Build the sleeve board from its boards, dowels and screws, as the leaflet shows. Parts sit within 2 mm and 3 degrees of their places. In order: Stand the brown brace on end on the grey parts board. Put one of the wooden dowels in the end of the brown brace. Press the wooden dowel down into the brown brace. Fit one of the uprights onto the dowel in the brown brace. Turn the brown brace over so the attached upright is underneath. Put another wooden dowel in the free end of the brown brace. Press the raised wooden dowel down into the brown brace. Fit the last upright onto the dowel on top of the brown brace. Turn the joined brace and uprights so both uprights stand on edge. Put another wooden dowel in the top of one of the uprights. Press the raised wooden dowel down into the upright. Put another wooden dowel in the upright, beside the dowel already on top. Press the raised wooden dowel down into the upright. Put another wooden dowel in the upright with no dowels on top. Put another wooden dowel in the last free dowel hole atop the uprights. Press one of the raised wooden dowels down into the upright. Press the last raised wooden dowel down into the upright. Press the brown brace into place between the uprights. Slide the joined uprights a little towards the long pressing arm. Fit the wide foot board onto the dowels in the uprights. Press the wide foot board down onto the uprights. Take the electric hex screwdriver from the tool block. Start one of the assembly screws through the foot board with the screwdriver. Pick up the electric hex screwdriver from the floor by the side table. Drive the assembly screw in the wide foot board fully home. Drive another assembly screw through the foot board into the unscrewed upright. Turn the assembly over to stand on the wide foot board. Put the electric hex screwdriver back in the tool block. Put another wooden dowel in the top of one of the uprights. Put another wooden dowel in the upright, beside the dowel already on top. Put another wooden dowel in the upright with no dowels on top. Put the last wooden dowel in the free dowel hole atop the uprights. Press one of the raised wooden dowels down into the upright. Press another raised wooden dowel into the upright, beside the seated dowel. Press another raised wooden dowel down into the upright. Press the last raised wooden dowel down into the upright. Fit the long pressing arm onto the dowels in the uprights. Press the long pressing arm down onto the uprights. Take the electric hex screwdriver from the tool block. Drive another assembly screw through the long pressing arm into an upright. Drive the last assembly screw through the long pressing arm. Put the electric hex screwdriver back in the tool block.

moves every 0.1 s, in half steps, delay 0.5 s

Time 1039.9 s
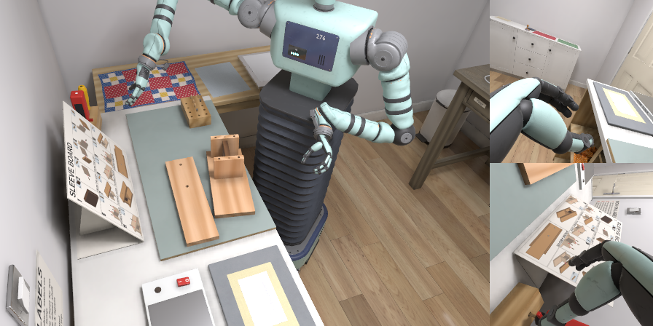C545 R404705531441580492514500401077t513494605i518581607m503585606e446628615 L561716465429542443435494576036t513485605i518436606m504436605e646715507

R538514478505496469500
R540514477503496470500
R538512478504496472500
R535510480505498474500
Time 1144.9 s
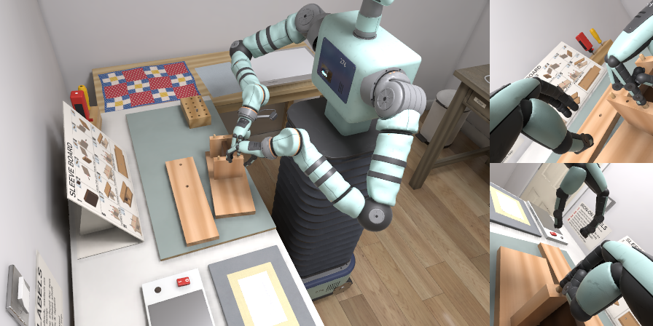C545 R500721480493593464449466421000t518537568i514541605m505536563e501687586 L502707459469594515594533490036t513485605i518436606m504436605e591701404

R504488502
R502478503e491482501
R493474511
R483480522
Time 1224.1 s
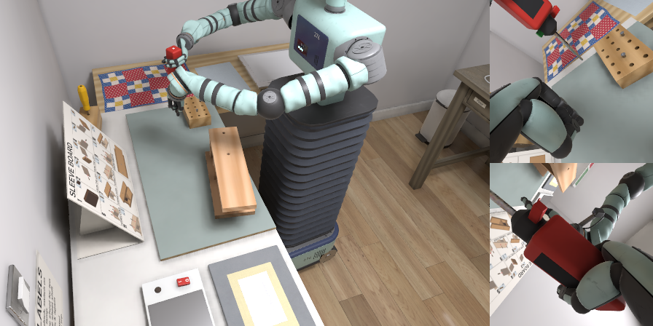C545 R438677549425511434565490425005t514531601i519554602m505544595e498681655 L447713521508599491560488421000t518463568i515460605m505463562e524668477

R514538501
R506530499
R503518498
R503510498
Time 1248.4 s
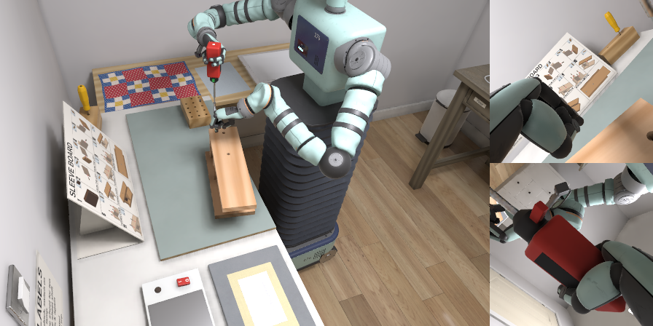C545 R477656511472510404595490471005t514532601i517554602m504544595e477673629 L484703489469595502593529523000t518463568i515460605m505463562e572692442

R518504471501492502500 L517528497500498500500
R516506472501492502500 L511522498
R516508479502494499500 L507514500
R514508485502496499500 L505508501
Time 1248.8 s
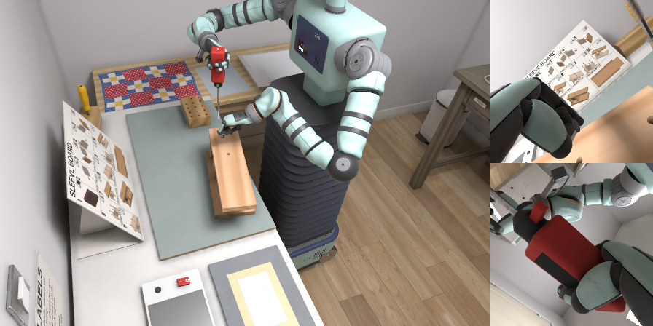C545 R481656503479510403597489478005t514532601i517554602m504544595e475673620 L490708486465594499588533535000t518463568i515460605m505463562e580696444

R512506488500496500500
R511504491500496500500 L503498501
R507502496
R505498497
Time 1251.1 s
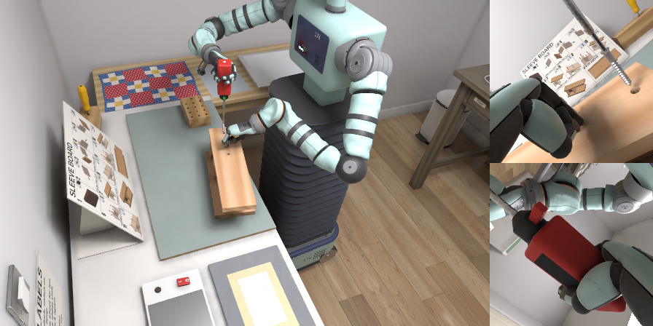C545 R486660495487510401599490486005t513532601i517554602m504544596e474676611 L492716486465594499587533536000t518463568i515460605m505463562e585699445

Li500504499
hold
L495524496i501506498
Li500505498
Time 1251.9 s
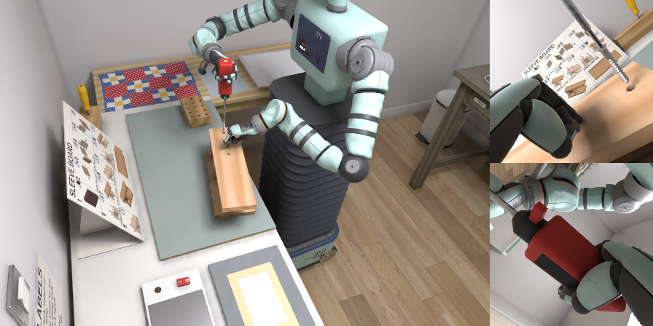C545 R487660495487510401599490486005t513532601i517554602m504544596e475677611 L493716486463593499587535535000t518463568i514457606m505463562e586699445

Li501506498
hold
hold
Rt503524488
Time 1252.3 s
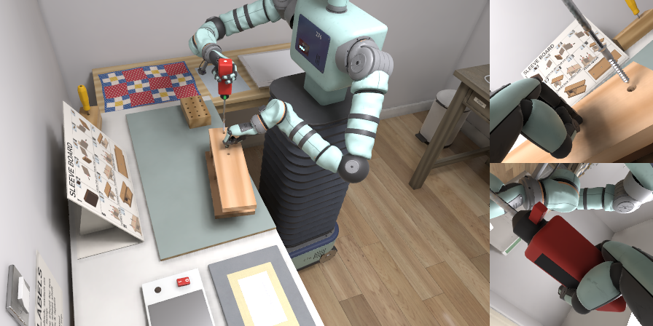C545 R486660495487510401599490486005t513532601i517554602m504544596e475677611 L493716486464593499587534535000t518463568i514458605m505463562e585699445

hold
hold
hold
R499498498
R499500498
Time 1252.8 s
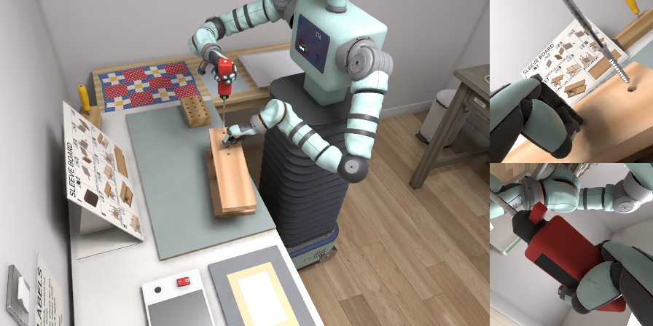C545 R486660495487510401599490486005t513532601i517554602m504544596e474677611 L492716486464593499587534535000t518463568i514459605m505463562e585699445

R499500498
R499500498
R498502497
R500502496
R501502497
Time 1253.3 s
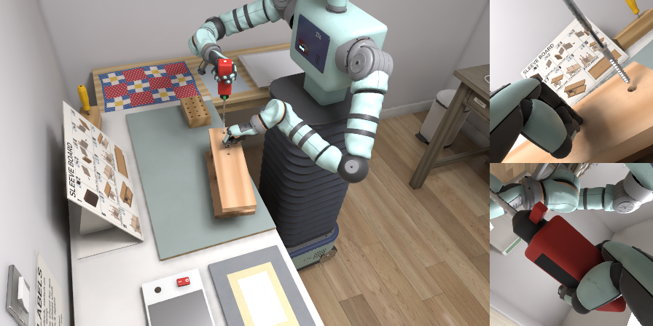C545 R486660495487510401599490486005t513532601i517554602m504544596e475677611 L492716486464593499587534536000t518463568i514459605m505463562e585699445

R500502500
R500502500
hold
R499500498
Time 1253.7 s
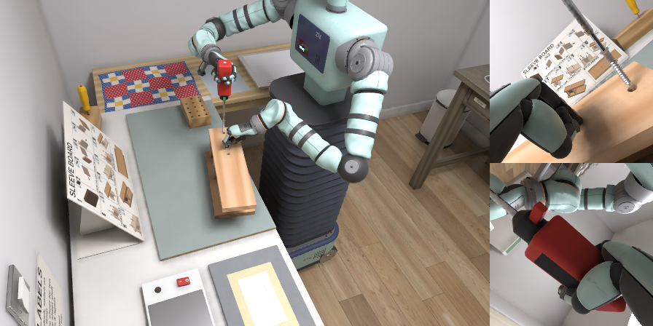C545 R486661495487510401599490486005t513532601i517554602m504544596e475677610 L492716486464593499587534536000t518463568i514459605m505463562e585699445

Li501506498
hold
hold
hold
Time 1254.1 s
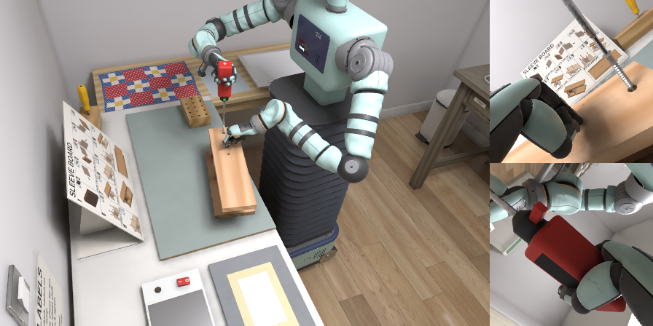C545 R486662495487510401599490486005t513532601i517554602m504544596e475678611 L492716486464593499587534536000t518463568i514459605m505463562e585699445

hold
R500498496
R499498494
R498498497
Li501505498
hold
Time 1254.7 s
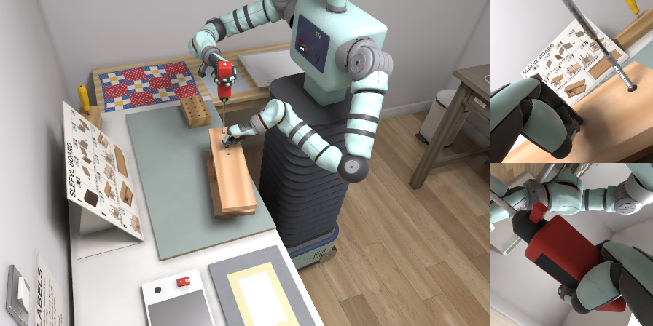C545 R486662495487510401599490486005t513532601i517554602m504544596e475678611 L492716486464593499587534536000t518463568i514459605m505463562e585699445

hold
hold
R502496499
hold
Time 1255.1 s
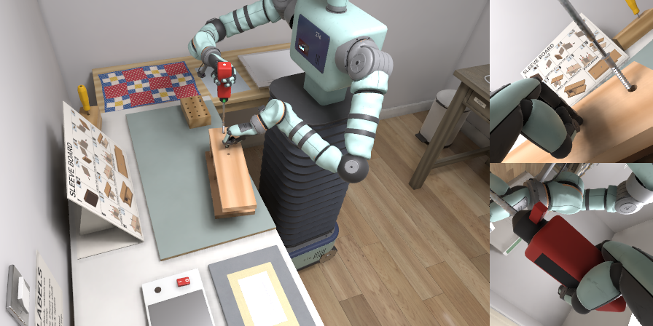C545 R486662494487510401599490486005t513532601i517554602m504544596e475678610 L492716486464593499587534536000t518463568i514459605m505463562e585699445

hold
R501496502
hold
R501498502 Li500503498
R501498502
hold
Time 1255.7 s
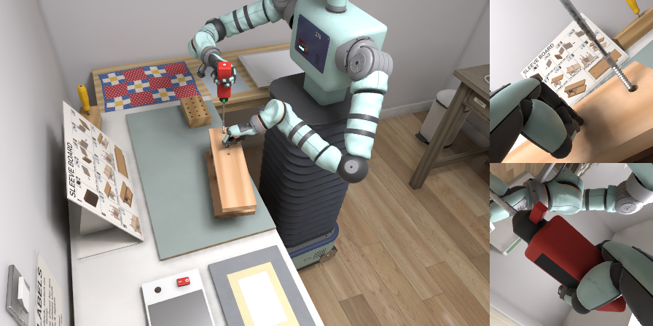C545 R486662494487510401599490486005t513532601i517554602m504544596e475678610 L492716486464593499587534536000t518463568i515460604m505463562e585699445

Li500502499
R502496499
Li500501499
hold
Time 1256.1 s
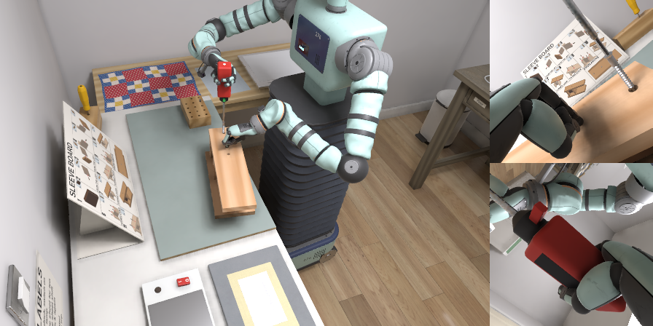C545 R486662495487510401599490486005t513532601i517554602m504544596e475678611 L492716486464593499587534536000t518463568i514460604m505463562e585699445

Rt504524489m500498500 Li500500499
hold
Li499500500
Li499499500
hold
R501498497 Li499499500
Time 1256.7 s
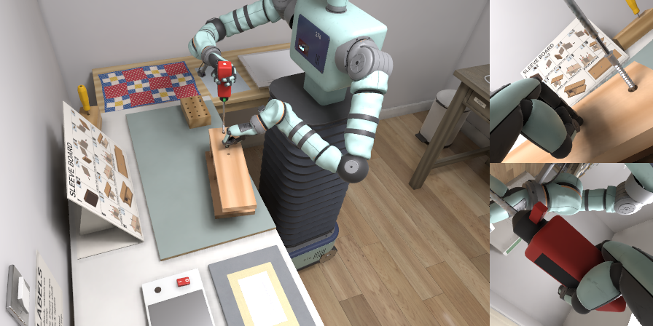C545 R486662495487510401599490486005t513532601i517554602m504544596e475678611 L492716486464593499587534536000t518463568i514460605m505463562e585699445

L499518498
hold
L499520498i499498500
hold
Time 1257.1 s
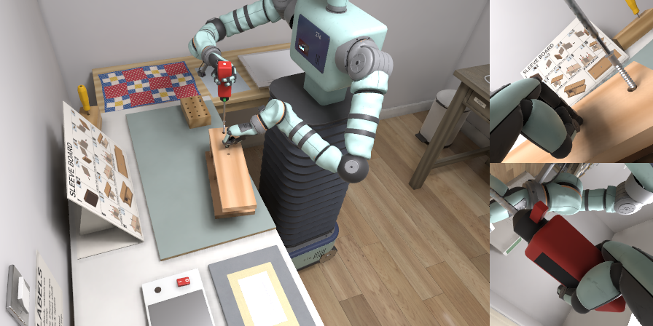C545 R486662495487510401599490486005t514531601i517554602m504545597e475678611 L492716486464593499587534536000t518463568i514459605m505463562e585699445

R500500500
Li499497500
R497500499
R496500498
R498502497 Li499497500
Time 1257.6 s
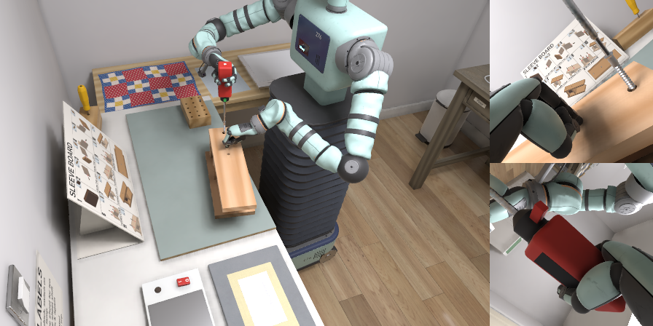C545 R486662495487510401599490486005t514532601i517554602m504545597e475678611 L492716486464593499587534536000t518463568i514459605m505463562e585699445

R499502498
R497502499 Li499497500
R497504499 Li499497500
Li499497500
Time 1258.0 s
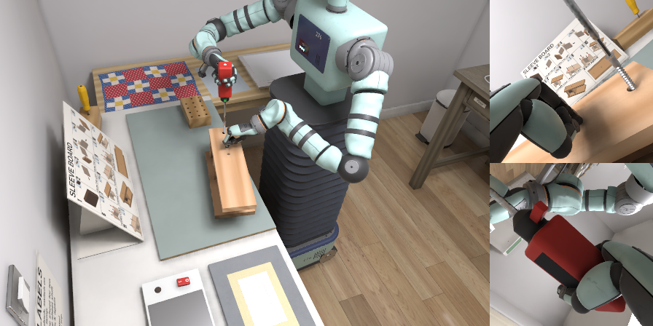C545 R486663495487510401599490486005t514532601i517554602m504545597e475678611 L493716486464593499587534536000t518463568i514458605m505463562e585699445

R498504497 Li499497500
R498502497 Li499497500
hold
Li499496500
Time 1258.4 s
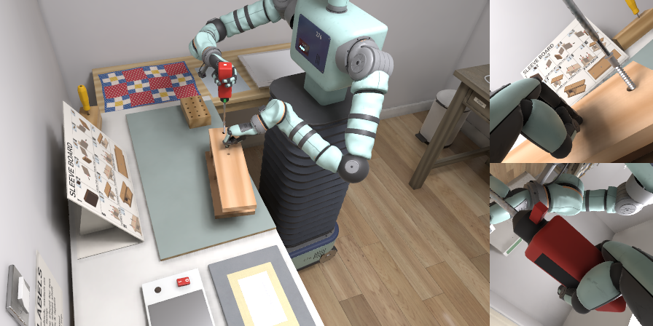C545 R487663495487510401599490486005t513532601i517554602m504545597e475678611 L493716486464593499587534536000t518463568i514458605m505463562e585699445

hold
hold
hold
hold
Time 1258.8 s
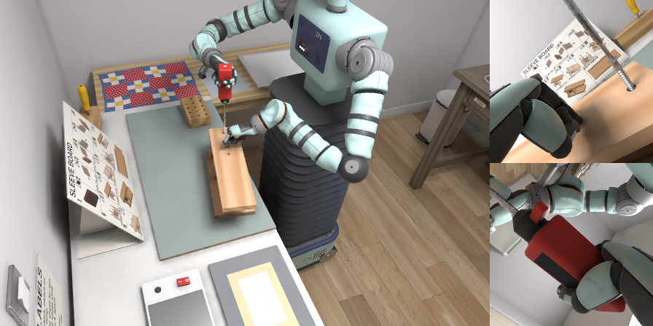C545 R487664495487510401599490486005t514531601i517554602m504545597e476679611 L493716486464593499587534536000t518463568i514458605m505463562e585699445

Li499496500
hold
R496500498 Li499495501
hold
hold
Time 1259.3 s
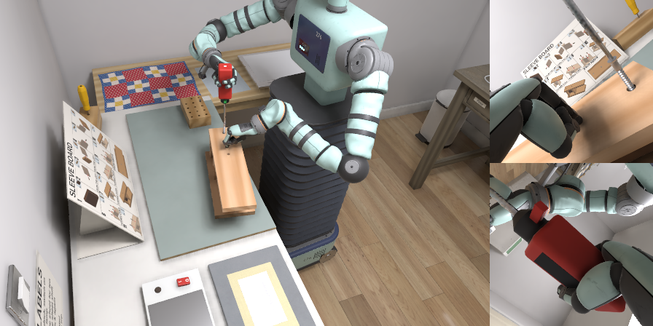C545 R487664495487510401599490486005t514531601i517554602m504545597e476679611 L493716486464593499587534536000t518463568i514458605m505463562e585699445

hold
hold
Rt502524488m500497498
R496500498
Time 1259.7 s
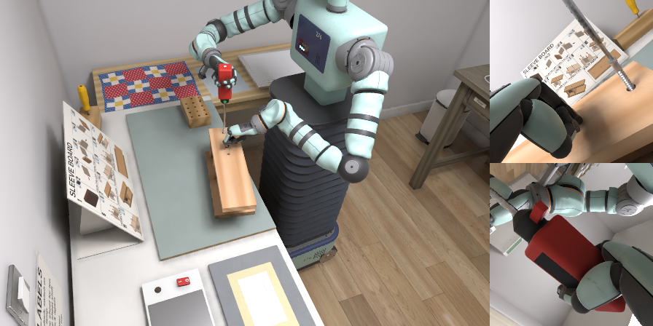C545 R486664495487510401599490486005t514532601i517554602m504545597e476679611 L493716486464593499587534536000t518463568i514458605m505463562e585699445

R496502498
R497502499
R497504499
R496504498
R498504497
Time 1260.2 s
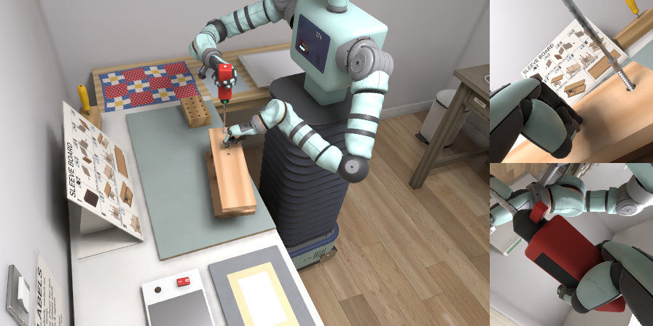C545 R486664495487510401599490486005t514532601i517554602m504544596e476679611 L493716486464593499587534535000t518463568i514457605m505463562e585699445

R498504497
R496504498
R496504498
R499502498
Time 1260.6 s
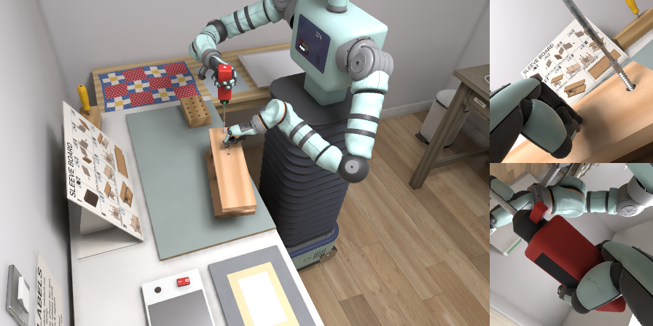C545 R486665495487510401599490486005t513532601i517554602m504544596e476680611 L493716486464593499587534535000t518463568i514457605m505463562e585699445

R499502498
R497502499
R497502499
hold
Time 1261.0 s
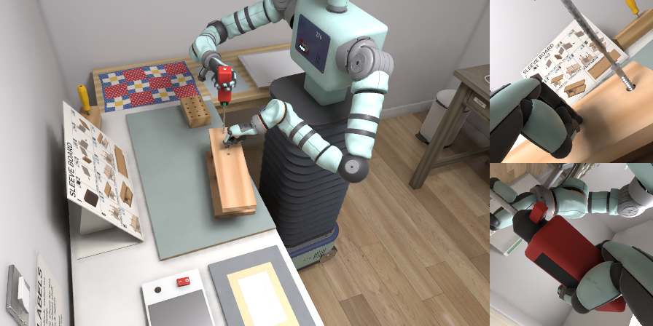C545 R486667495487510401599490486005t513532601i517554602m504544596e477681611 L493716486464593499587534535000t518463568i514457605m505463562e585699445

hold
hold
hold
hold
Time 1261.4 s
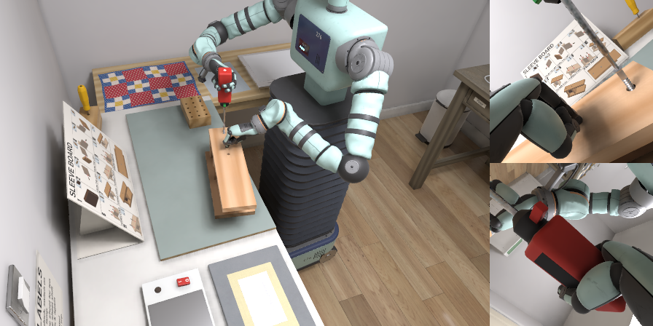C545 R486667495487510401599490486005t513532601i517554602m504544596e477681611 L493716486464593499587534535000t518463568i514457605m505463562e585699445

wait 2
R498504497 Li498495501
R498512497
R497516499
R495518499
Rt507529482m499505505 Li499496500
R491518493500500500500 L493522495i499497500
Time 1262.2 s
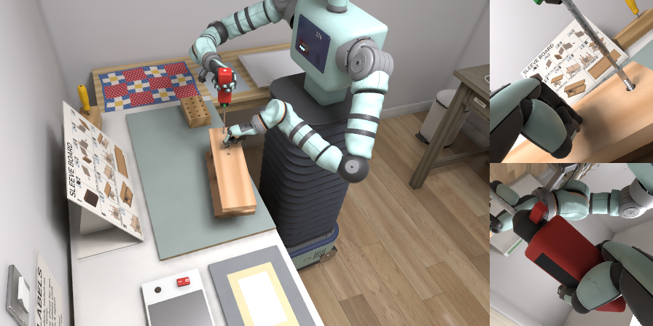C545 R486668495487510401599490486005t513532601i517554602m504544596e477681611 L493716486464593499587534535000t518463568i514457605m505463562e585699445

Li499498500
Ri500481493m500500501 Li499498500
hold
R494514497 Li499499500
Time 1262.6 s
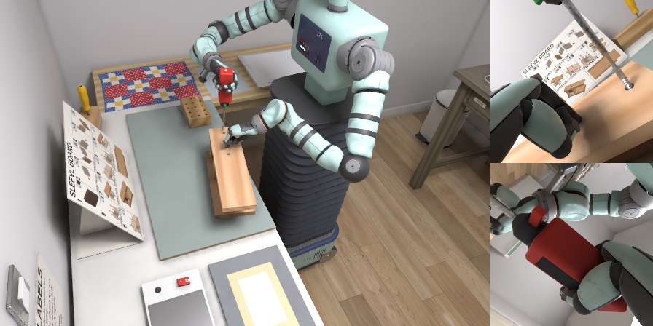C545 R487668495488511401599490487005t510532600i517554602m504545597e477681611 L493717486464593499587534535000t518463568i514455606m505463562e585699445

R494514497
R494514497
hold
R495514496 Li499499500
